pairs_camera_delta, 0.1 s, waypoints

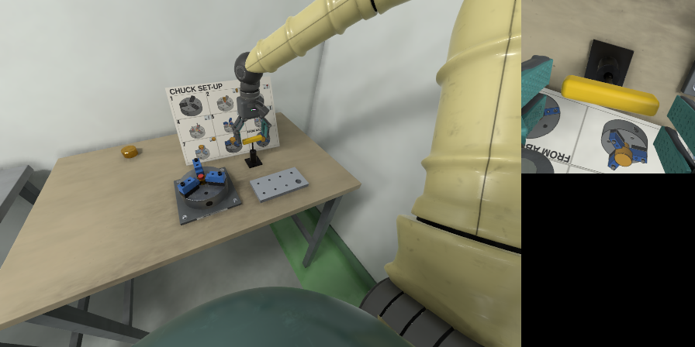R -34 -142 718, 0 72 69, -92 27 -28, 98. Base. Head -21 44. Camera 523, 0 -72 -69

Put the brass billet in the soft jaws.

position x=+0 y=-20 z=-42 rotation rx=-0.2 ry=+0.0 rz=+0.5 | base forward=+0 left=+0 turn_left=+0.0 | head pan=+0.1 tilt=+0.0
